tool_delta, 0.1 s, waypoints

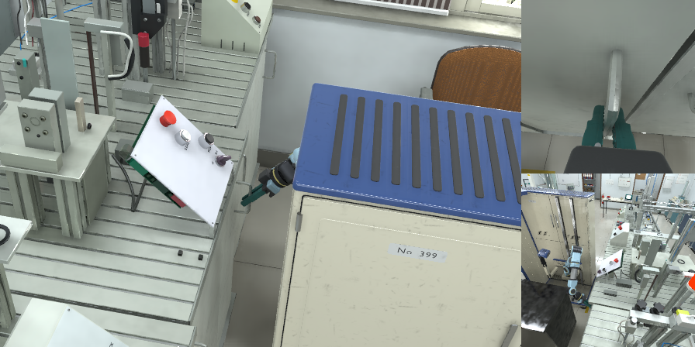R 49 1393 1523, -64 76 10, 16 0 99, 9. Camera 2044, 4 64 76, 100 -7 0

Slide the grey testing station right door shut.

R499508499500499500491
